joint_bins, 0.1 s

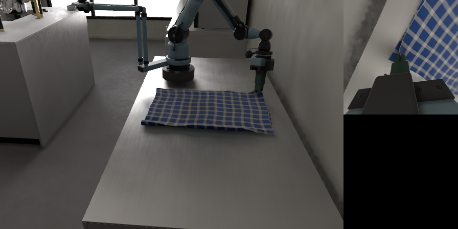R joints -24 28 138 -15 87 27, 385 115 38, 16 -21 -97, -5 -98 20, 2. Camera 1011 -885 540, -67 56 -49, 64 77 0

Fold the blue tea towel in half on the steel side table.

128 128 127 128 128 128 113
